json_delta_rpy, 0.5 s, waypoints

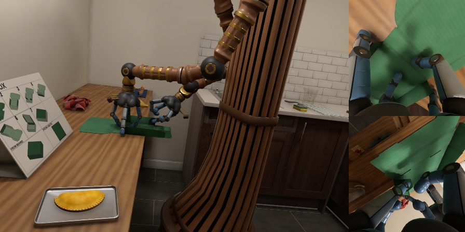R 385 -113 877, 69 1 -73, 73 6 69, 15, tips 0 0 179, 34 0 132, 0 34 132, -34 0 132. L 544 -89 859, -1 0 -100, 97 -25 0, 47, tips 0 32 178, 126 0 173, -1 -35 178, -127 0 173. Camera 733 1163 1297, -33 -90 -28, -94 30 13

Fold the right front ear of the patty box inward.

{"right": {"position": {"x": 9.0, "y": -7.7, "z": -1.4}, "rotation": {"roll": 1.9, "pitch": -0.7, "yaw": -7.5}, "thumb": {"thumb_x": 0.0, "thumb_y": -0.8, "thumb_z": -0.9}, "index": {"index_x": 0.1, "index_y": 0.1, "index_z": 0.1}, "middle": {"middle_x": -0.1, "middle_y": 0.1, "middle_z": -0.1}, "ring": {"ring_x": -0.1, "ring_y": 0.0, "ring_z": -0.1}}, "left": {"position": {"x": -1.5, "y": 1.6, "z": -7.6}, "rotation": {"roll": 0.0, "pitch": -0.3, "yaw": 0.0}, "grip": 0.27, "thumb": {"thumb_x": 0.0, "thumb_y": 0.1, "thumb_z": 0.2}, "index": {"index_x": 0.0, "index_y": 0.0, "index_z": 0.6}, "middle": {"middle_x": -1.1, "middle_y": -4.4, "middle_z": 2.6}, "ring": {"ring_x": -1.5, "ring_y": 0.0, "ring_z": -1.0}}}
